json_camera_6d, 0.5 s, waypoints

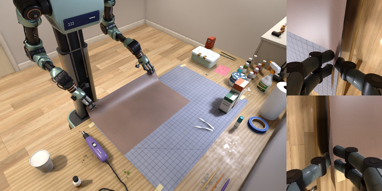R -312 70 1127, 54 69 48, 62 7 -78, 0, tips 0 -10 147, 12 6 148, -12 6 149. L 58 -175 1398, 53 70 48, -62 -7 78, 0, tips 0 8 147, 12 -8 148, -12 -7 148. Camera 916, 4 -72 -70
{"right": {"position": [-0.312, 0.070, 1.127], "rotation": [0.576, -0.717, 0.392, 0.618, 0.068, -0.783], "gripper": 0.000, "thumb": [0.000, -0.010, 0.147], "index": [0.012, 0.006, 0.148], "middle": [-0.012, 0.006, 0.149]}, "left": {"position": [0.058, -0.175, 1.398], "rotation": [-0.578, 0.715, -0.394, -0.620, -0.069, 0.782], "gripper": 0.000, "thumb": [0.000, 0.008, 0.147], "index": [0.012, -0.008, 0.148], "middle": [-0.012, -0.007, 0.148]}}

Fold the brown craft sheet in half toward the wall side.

{"right": {"position": [-0.273, 0.057, 1.062], "rotation": [0.641, -0.694, 0.328, 0.688, 0.329, -0.647], "gripper": 0.000, "thumb": [0.000, -0.002, 0.144], "index": [0.012, 0.001, 0.146], "middle": [-0.012, -0.002, 0.146]}, "left": {"position": [0.097, -0.187, 1.335], "rotation": [-0.640, 0.697, -0.324, -0.686, -0.327, 0.650], "gripper": 0.000, "thumb": [0.000, -0.001, 0.143], "index": [0.012, -0.002, 0.146], "middle": [-0.012, -0.001, 0.146]}}
